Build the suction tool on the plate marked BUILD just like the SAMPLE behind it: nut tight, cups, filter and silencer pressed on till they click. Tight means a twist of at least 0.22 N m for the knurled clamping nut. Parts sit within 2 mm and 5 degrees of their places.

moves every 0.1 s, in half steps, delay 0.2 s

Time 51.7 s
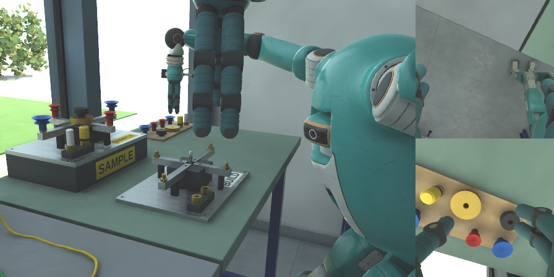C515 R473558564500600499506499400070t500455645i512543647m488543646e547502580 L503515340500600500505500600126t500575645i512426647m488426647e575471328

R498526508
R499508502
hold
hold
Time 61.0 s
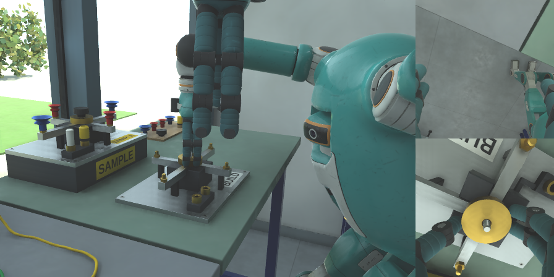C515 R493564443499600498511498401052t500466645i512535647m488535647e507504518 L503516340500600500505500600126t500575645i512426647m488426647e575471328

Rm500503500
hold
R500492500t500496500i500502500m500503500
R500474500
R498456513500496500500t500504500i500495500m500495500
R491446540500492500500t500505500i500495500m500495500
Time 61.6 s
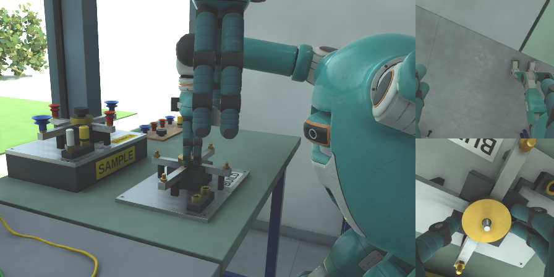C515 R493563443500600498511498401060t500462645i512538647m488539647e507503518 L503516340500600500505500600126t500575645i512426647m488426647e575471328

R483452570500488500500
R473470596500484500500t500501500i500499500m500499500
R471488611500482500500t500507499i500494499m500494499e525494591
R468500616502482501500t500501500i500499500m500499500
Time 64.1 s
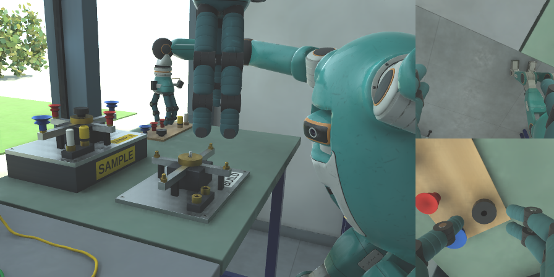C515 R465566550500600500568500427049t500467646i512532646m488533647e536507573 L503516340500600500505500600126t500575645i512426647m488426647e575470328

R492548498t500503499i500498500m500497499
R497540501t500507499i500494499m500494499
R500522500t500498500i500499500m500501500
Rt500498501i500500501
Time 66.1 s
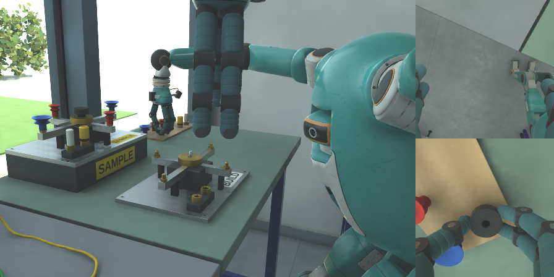C515 R463574549500600500568500427027t500478645i512522646m488521646e535511573 L503516340500600500505500600126t500575645i512426647m488426647e575470328

R500476500
R500492500
R500500500t500523491i500480493
hold
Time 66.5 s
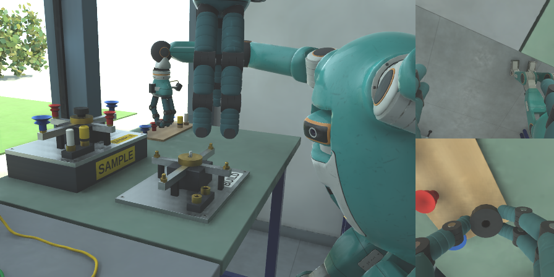C515 R463568549500600500568500427027t500478645i512522646m488521646e535508573 L503516340500600500505500600126t500575645i512426647m488426647e575470328

R502498496500498500500t500524489i500479492m500482493
R505484482500490500500t500525489i500478492m500481493e503484499
R509470464500482500500
R516466437500470500500t500526488i500477491m500480492
R525472412500460500500
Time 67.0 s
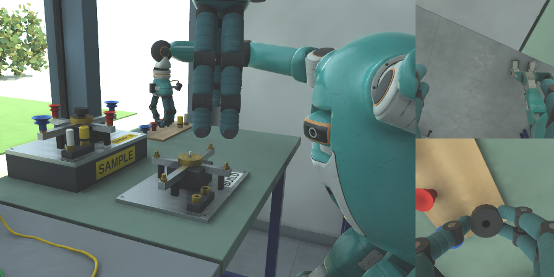C515 R464567548500600500571500429026t500478645i512522646m488521646e535507573 L503516340500600500505500600126t500575645i512426647m488426647e575470328

R530476392500450500500t500527488i500476491m500479492
R534478380501442498500t500527487
R535480379501438498500t500528486i500475490m500478491e466492465
R533480378500434500500t500530485i500474489m500477490e460490455
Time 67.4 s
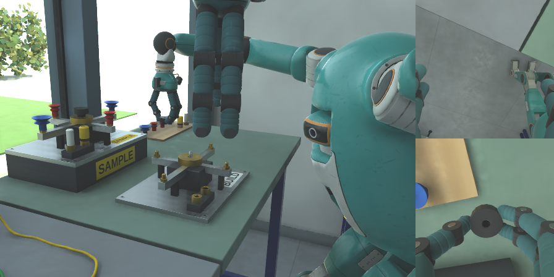C515 R469561530500600500588500452026t500478645i512522646m488521646e533505570 L503516340500600500505500600126t500575645i512426647m488426647e575470328

R535480379498434499500i500473489m500476490e458494450
R535480379499434497500e456496442
R533482378501434498500e455496434
R534480376500432500500e454492423
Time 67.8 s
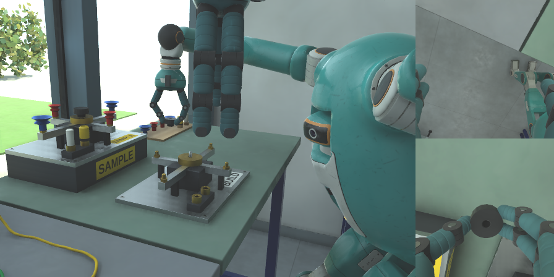C515 R476556504500600500600500498026t500479644i512522646m488521646e524503561 L503515340500600500505500600126t500575645i512426647m488426647e575470328

R534480376500434500500e458490416
R533480378500436500500
R535482379498438499500
R534486380499442497500
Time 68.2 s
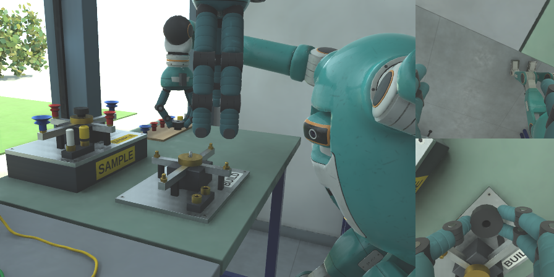C515 R484552477501600501589499546026t500479644i512522646m488521646e514502544 L503516340500600500505500600126t500575645i512426647m488426647e575471328

R530488387500450500500
R527498404500458500500e488492413
R519518436499472502500
R510532467499484502500
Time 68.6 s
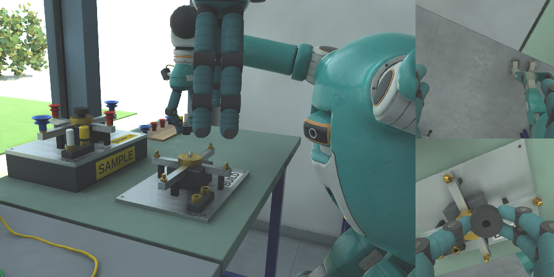C515 R491549452501600502561498579026t500479644i512522646m488521646e508501523 L503516340501600500505500600126t500575645i512426647m488426647e575470328

R504524488498492499500
hold
R500502500
hold
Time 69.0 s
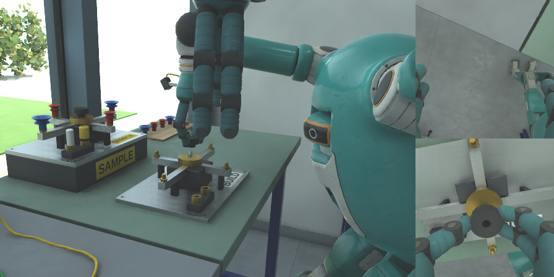C515 R493553442500600502548498587026t500479644i512522646m488521646e507503515 L503516340500600500505500600126t500575645i512426647m488426647e575471328

hold
hold
R499502502
R498506499
R498510499
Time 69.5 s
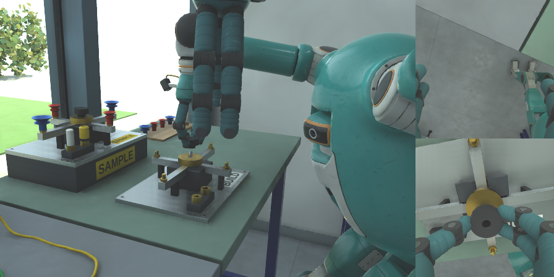C515 R493553442501600501548498587026t500479644i512522646m488521646e507503515 L503516340500600500505500600126t500575645i512426647m488426647e575471328

R500512500
R500512500
R500512500
R500512500
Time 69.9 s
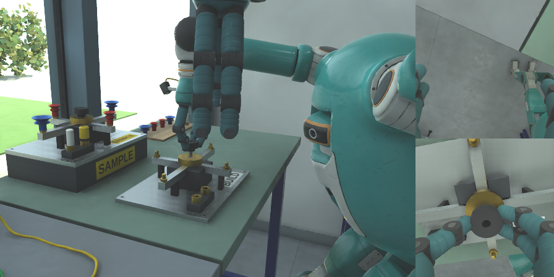C515 R493556442501600501548498587026t500479644i512522646m488521646e507504515 L503516340500600500505500600126t500575645i512426647m488426647e575471328

R500512500
R500510500
R499508502
R500500500
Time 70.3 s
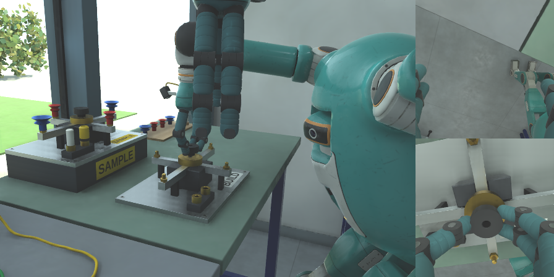C515 R493558442501600501548498588026t500479644i512522646m488521646e507506515 L503516340500600500505500600126t500575645i512426647m488426647e575471328

hold
hold
hold
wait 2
R497500501500508500500
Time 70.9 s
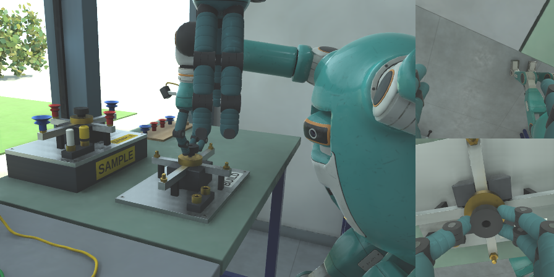C515 R493558442501600502548498588026t500479644i512522646m488521646e507506515 L503516340500600500505500600126t500575645i512426647m488426647e575471328

R497502501500544500500
R497502501500586500500
R497502501500606500500
R497502501500608500500e502490505
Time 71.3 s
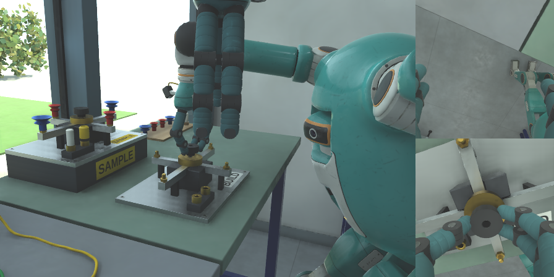C515 R493558442501600502566498575026t500479644i512522646m488521646e507506515 L503516340500600500505500600126t500575645i512426647m488426647e575471328

R499502502500608500500
R499502502500610500500
R499502502500610500500
R499502502500608500500e502488505
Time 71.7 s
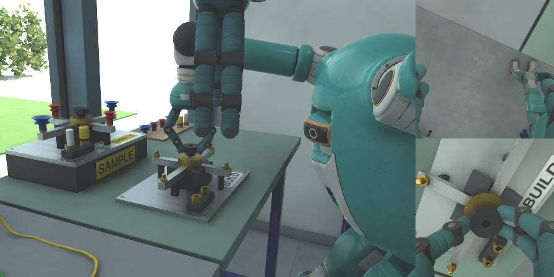C515 R493558442501600501600498505026t500479644i512522646m488521646e507504516 L503516340500600500505500600126t500575645i512426647m488426647e575471328

R499502502500610500500
R501502503500608500500
R501502503500608500500e502490505
R502502501501608498500
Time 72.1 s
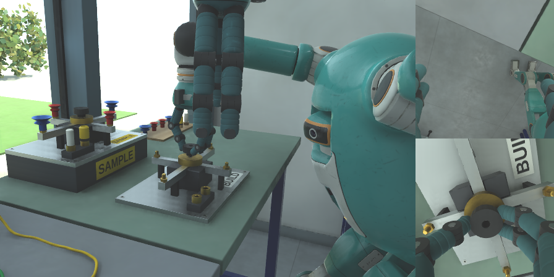C515 R493558443501600500579499439026t500479644i512522646m488521646e507502517 L503516340500600500505500600126t500575645i512426647m488426647e575471328

R502502501501608498500
R502502501500610500500e503488504
R502502501500608500500i500473488m500477491
R501502498500610500500
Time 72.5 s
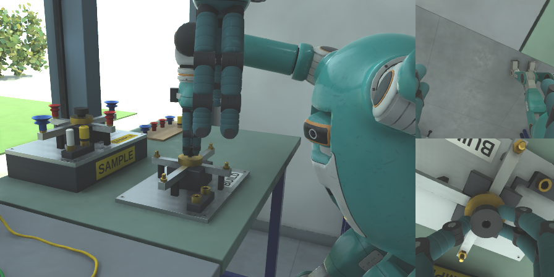C515 R493558443501600499501499400026t500479644i512522646m488521646e507501518 L503516340500600500505500600126t500575645i512426647m488426647e575471328

R501502498500610500500e503486499
R501502498500608500500
R501502498498608499500e504482497
R501502498498610499500
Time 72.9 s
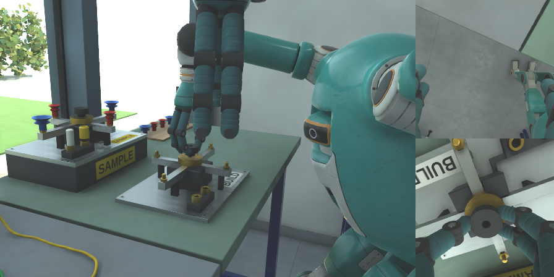C515 R493558443499600499429499430026t500478644i512522646m488521646e508498518 L503516340500600500505500600126t500575645i512426647m488426647e575471328

R501502498500608500500
R499502497501608498500
R499502497501608498500e502484492
R499502497500610500500
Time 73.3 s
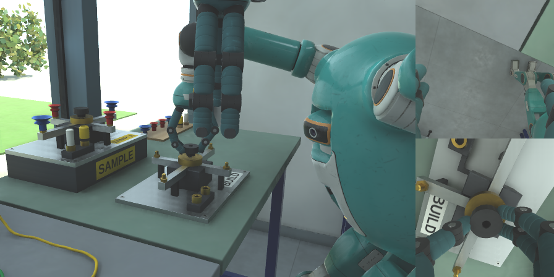C515 R494558443498600500400498502026t500478644i512522646m488521646e509495517 L503516340500600500505500600126t500575645i512426647m488426647e575470328

R499502497500608500500e505482491
R499502497498608499500
R499502497498608499500
R499502497500602500500e505484491
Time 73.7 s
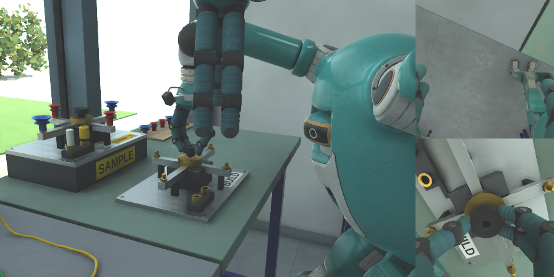C515 R494558443499600501432498574026t500479644i512522646m488521646e510491515 L503515340500600500505500600126t500575645i512426647m488426647e575471328

R499502497501564498500
hold
R498502499500504500500
hold
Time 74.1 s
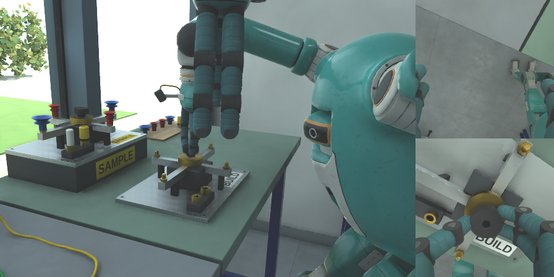C515 R494558442499600502483498599026t500479644i512522646m488521646e510488514 L503516340500600500505500600126t500575645i512426647m488426647e575471328

hold
R500500500500500500500
hold
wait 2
R498502499500494500500t500526489i500476491m500480493
